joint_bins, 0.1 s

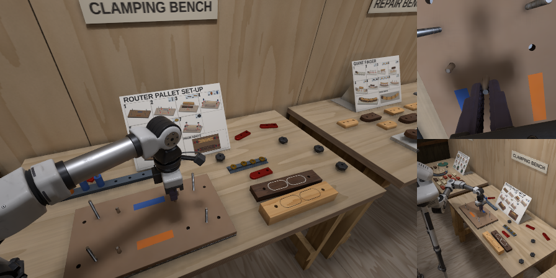R joints -53 99 85 119 80 90 21, 658 -51 98, 1 0 -100, -100 -4 -1, 9. Torso joints 554. Base. Head -18 36. Camera 253 -28 582, 77 -26 -58, -32 -95 0

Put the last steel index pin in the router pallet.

125 128 128 140 128 126 119 0 128 128 128 128 128 128
